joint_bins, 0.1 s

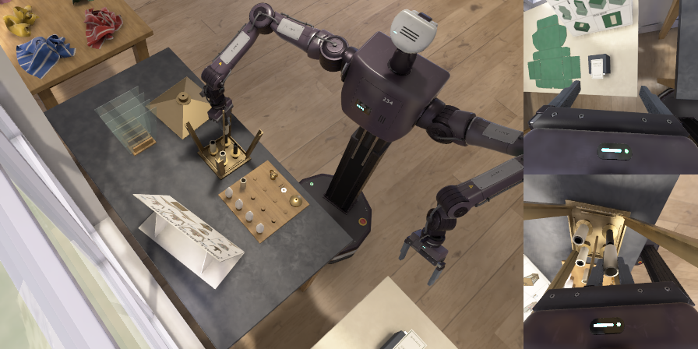R joints 74 88 -106 85 -60 17 -8, 334 -511 174, -2 26 -97, -100 -8 0, 24. L joints -3 120 -6 126 -55 -7 110, 450 423 398, 41 22 -88, -27 -90 -35, 110. Torso joints 943. Base. Camera 1126 221 1725, -40 -26 -88, -64 77 7

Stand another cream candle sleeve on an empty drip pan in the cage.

127 128 128 128 129 128 129 0 128 128 128 128 128 128 128 255 128 128 128 128
